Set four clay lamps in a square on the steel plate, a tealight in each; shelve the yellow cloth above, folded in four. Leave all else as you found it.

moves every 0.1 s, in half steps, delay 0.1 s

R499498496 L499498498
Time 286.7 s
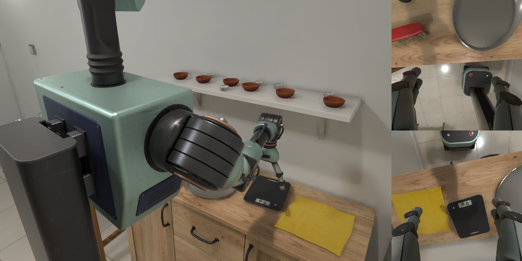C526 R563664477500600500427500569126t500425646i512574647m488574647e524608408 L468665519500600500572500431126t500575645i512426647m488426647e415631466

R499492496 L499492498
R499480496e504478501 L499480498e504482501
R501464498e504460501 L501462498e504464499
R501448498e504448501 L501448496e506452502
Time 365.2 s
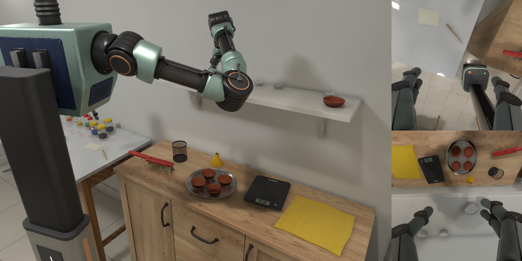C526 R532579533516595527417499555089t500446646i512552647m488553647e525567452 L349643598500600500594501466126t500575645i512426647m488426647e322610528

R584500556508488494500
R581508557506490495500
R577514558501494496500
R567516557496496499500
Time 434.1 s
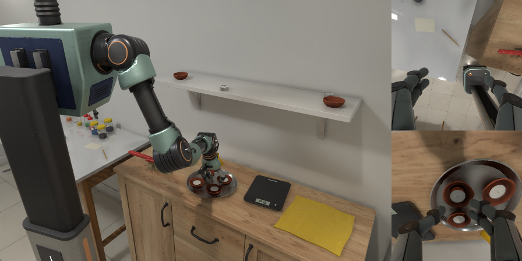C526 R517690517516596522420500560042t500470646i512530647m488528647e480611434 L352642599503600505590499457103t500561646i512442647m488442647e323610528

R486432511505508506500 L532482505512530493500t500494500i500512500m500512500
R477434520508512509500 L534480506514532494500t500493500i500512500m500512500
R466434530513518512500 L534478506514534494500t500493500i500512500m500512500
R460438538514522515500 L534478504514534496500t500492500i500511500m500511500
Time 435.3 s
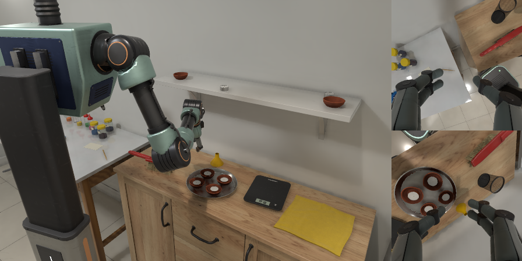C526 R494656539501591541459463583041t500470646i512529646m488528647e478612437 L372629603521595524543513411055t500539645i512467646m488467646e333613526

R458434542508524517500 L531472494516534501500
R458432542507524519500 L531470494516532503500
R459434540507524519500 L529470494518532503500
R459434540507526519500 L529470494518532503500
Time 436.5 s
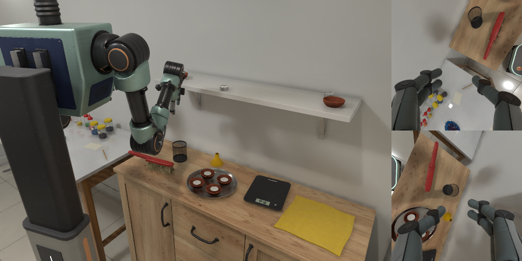C526 R471618563494585553517449584041t500470646i512529646m488528647e454617472 L389613601534586537482545413056t500537645i512465647m488465647e349613522

R485466516502512509500 L510484493508514502500
R486472513500510506500 L508486494508512502500
R488478511501508504500 L507488496506508502500
R490484507501506504500 L506490495504506501500
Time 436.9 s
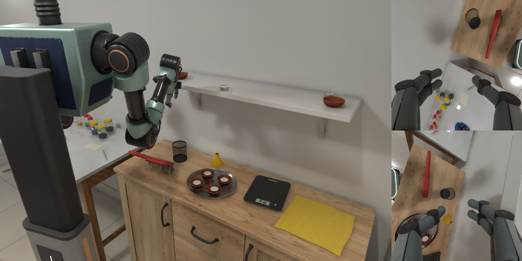C526 R468612567494584554527450582041t500470646i512529646m488528647e448615480 L391610600536585539473550418056t500537645i512465647m488465647e353613521

R495490503
hold
hold
hold
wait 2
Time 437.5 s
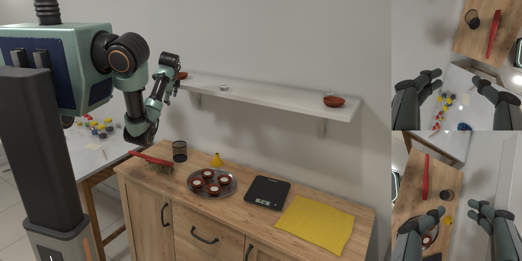C526 R467610568493584554529450581041t500470646i512529646m488528647e446614483 L391609600536584539471550419056t500537645i512465647m488465647e354613521

L497496495
hold
hold
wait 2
B496494498
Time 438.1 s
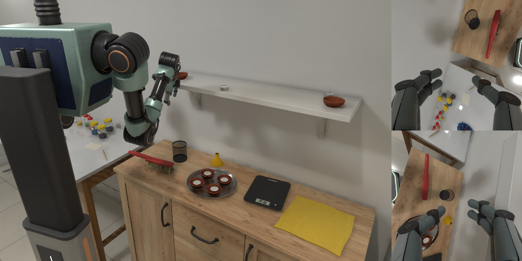C526 R467611568493584554529450581041t500470646i512529646m488528647e446614483 L391609600536584539471550419056t500537645i512465647m488465647e354613521

B490482494
B481468489
B474457485
B470450483
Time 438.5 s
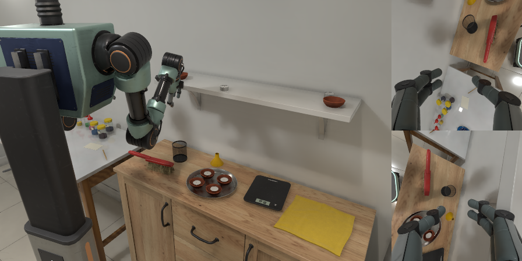C526 R474611560495584554530450581041t500470646i512529646m488528647e451614476 L399610594538584538470550419056t500537645i512465647m488465647e360613515

B467445481
B468446482
B470450483
L491502508500500500500 B474457485
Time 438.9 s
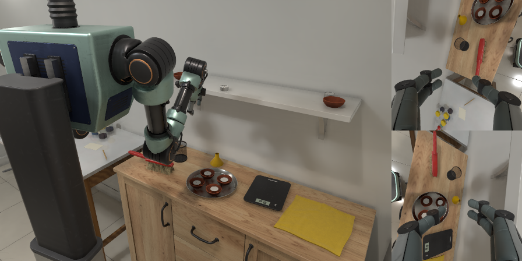C526 R497610533497584555535450579041t500470646i512529646m488528647e467614454 L424609571539584537465551421056t500537645i512465647m488465647e378613498

B480468488
B488480493
L493500504 B496491497
B499493497
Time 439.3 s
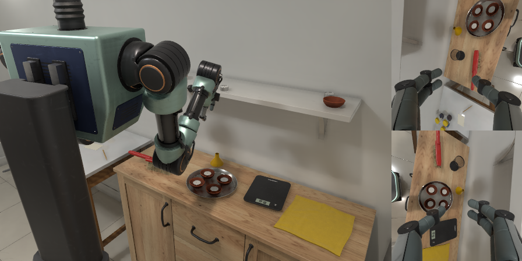C526 R508610520498584555537450578041t500470646i512529646m488528647e478614439 L437609559540584536463551422056t500537645i512465647m488465647e390613486

B499486494
B497475490
B496464486
B494455482
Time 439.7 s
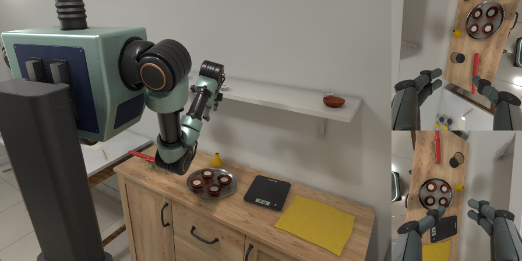C526 R513611517500584554538450578041t500470646i512529646m488528647e483614435 L442610558541584534462550422056t500537645i512465647m488465647e396613483

B493446479
B492441477
B492435475
B491432473
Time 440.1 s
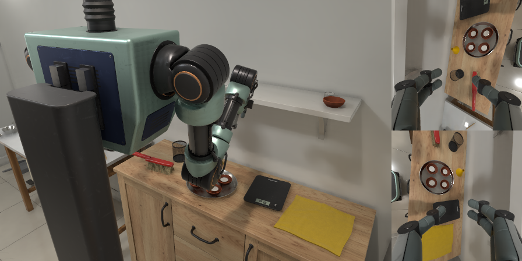C526 R540611497503584554543450575041t500470646i512529646m488528647e501614419 L472609542543584532457550425056t500537645i512465647m488465647e417613473

B490429471
B490428471
B490427471
B490426471
